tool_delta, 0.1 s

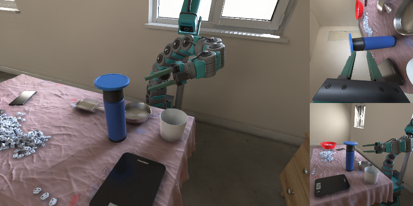R -8 284 579, -93 27 -24, 28 96 -4, 34. Camera 526, 2 54 84, 100 -4 0

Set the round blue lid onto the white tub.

R503486511516497494500
